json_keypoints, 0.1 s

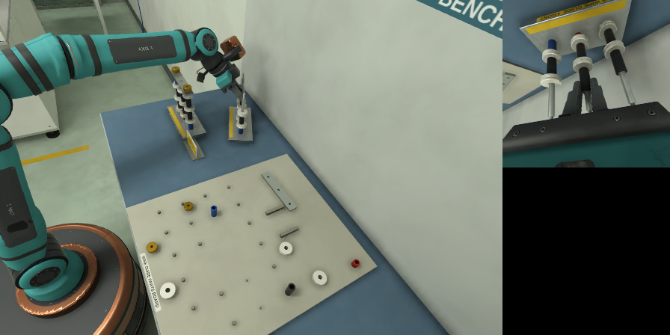R 854 -43 139, 49 -39 -78, 61 79 0, 16. Base. Camera 304 -654 701, 48 45 -75, 76 -64 10
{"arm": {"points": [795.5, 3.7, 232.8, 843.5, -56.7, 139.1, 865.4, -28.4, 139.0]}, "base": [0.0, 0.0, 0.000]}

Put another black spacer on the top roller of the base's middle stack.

{"arm": {"points": [795.2, 3.7, 229.9, 848.1, -50.3, 136.1, 860.4, -34.5, 136.1]}, "base": [-0.1, -0.2, 0.000]}
